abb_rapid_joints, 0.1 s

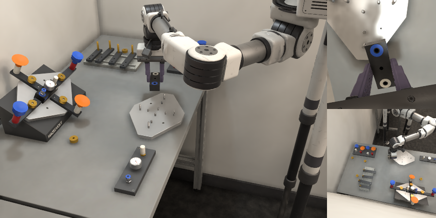R joints -63 94 87 121 -95 -90 16, 652 18 939, 0 0 -100, 96 27 0, 34. Torso joints 651. Base. Camera 289 1085 1573, 25 -79 -56, -96 -29 -1
MoveAbsJ [-63.4,93.9,87.3,121.4,-94.9,-90.2,16.2], vmax, fine, tool0;
g_MoveTo 33.7;
Set_torso [651.5];
Set_base [0.0,0.0,0.0];

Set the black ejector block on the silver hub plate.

MoveAbsJ [-72.1,93.5,86.6,124.1,-95.0,-90.8,29.1], vmax, fine, tool0;
g_MoveTo 0.0;
Set_torso [650.7];
